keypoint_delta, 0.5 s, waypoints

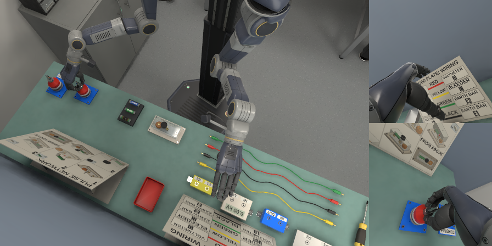R -520 1088 590, 1 100 0, -64 1 -77, 18, tips 15 30 124, 24 63 125, 6 64 125, -9 40 60, -21 40 54. L 96 858 114, -13 87 -48, 22 50 84, 96, tips 15 12 123, 21 -106 124, 4 -106 125, -13 -107 122, -28 -104 102. Base. Camera 1181, -2 94 34, 100 2 0

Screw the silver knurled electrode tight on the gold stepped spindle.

R500499499496500471499499531t503512497i499495499m500495498r499502497l500502497 L500500500t500500500m500500500 B500500500
